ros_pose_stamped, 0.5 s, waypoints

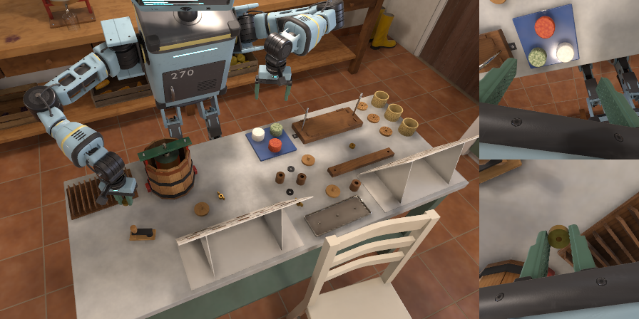R 471 -393 66, 1 0 -100, -44 -90 0, 25. L 367 220 299, 0 0 -100, -42 -91 0, 100. Base. Camera 1199 -272 1094, -58 26 -78, 38 93 3
right_pose: {position: {x: 0.4713, y: -0.3930, z: 0.0665}, orientation: {x: -0.974, y: 0.225, z: -0.004, w: 0.001}}
right_gripper: {position: 0.0249}
left_pose: {position: {x: 0.3672, y: 0.2204, z: 0.2986}, orientation: {x: -0.976, y: 0.216, z: 0.001, w: 0.001}}
left_gripper: {position: 0.0997}
base: {forward: 0.0000, left: 0.0000, turn_left: 0.000}

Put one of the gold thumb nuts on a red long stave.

right_pose: {position: {x: 0.4327, y: -0.3328, z: 0.2170}, orientation: {x: -0.996, y: 0.084, z: 0.001, w: 0.002}}
right_gripper: {position: 0.0000}
left_pose: {position: {x: 0.3672, y: 0.2203, z: 0.2982}, orientation: {x: -0.976, y: 0.216, z: 0.001, w: 0.001}}
